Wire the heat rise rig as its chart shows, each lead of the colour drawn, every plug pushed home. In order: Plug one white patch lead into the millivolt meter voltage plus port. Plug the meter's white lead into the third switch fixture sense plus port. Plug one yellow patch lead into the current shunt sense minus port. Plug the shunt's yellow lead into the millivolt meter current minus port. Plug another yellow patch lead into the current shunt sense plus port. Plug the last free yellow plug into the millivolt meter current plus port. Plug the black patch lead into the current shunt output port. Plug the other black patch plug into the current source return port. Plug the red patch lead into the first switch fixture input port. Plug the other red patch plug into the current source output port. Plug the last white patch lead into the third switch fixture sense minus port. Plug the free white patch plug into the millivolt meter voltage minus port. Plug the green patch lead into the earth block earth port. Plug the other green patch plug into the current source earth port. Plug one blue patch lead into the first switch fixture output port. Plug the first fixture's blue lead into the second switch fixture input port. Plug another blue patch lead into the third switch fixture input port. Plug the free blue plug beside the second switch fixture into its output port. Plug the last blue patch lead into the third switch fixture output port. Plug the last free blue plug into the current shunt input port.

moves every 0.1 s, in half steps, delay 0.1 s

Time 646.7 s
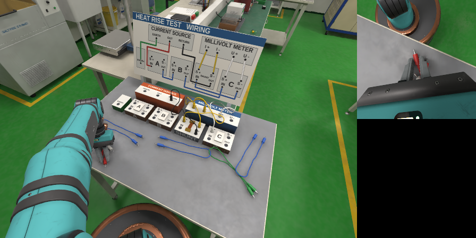C550 R417667335508591458402500482016

hold
R497506498500500500484
hold
R497504498
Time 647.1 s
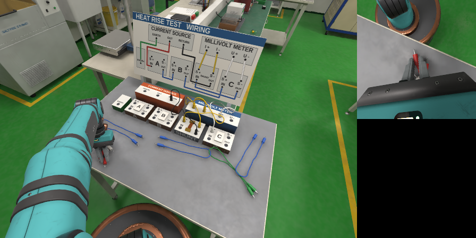C550 R417668335508590458402500481012

hold
R494494498
R487476501
R478450506502502501500
